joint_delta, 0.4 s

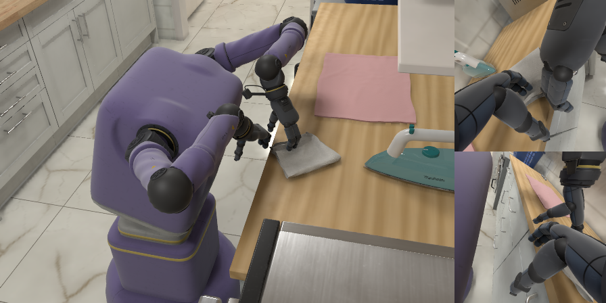R joints 145 55 -99 144 102 -52 42, 380 -104 914, -11 8 -99, 59 80 0, 80, tips 17 -8 105, 26 88 107, 7 88 107. L joints 131 14 -84 113 88 -79 65, 456 -41 924, -11 9 -99, -79 59 14, 75, tips 17 5 106, 26 -86 107, 7 -86 107. Torso joints 128. Camera 656 -1144 1730, -25 76 -61, 96 27 -6

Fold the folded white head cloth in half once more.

Rt500500501i500500500m500500500 L498501499503498501501501t500500500i500500500m500500500
